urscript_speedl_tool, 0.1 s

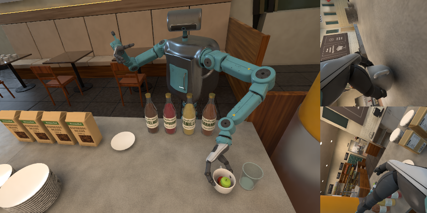R -207 235 876, 82 -17 -54, -43 43 -79, 96, tips 15 -12 123, 21 106 124, 4 106 125. L 200 630 331, 23 59 -77, 96 0 28, 72, tips 16 -5 125, 21 -92 126, 4 -92 126. Camera 685, -5 58 81, 100 9 0

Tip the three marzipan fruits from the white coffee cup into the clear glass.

speedl(in_tool([0.000, 0.000, 0.000, 0.00, 0.00, 0.00]), a=5) # right
rq_move(0) # right
set_thumb([0.000, 0.000, 0.000]) # right
set_index([0.000, 0.000, 0.000]) # right
set_middle([0.000, 0.000, 0.000]) # right
speedl(in_tool([-0.043, 0.021, -0.093, 0.00, 0.00, 0.00]), a=5) # left
rq_move(107) # left
set_thumb([0.000, 0.000, 0.000]) # left
set_index([0.000, 0.000, 0.000]) # left
set_middle([0.000, 0.000, 0.000]) # left
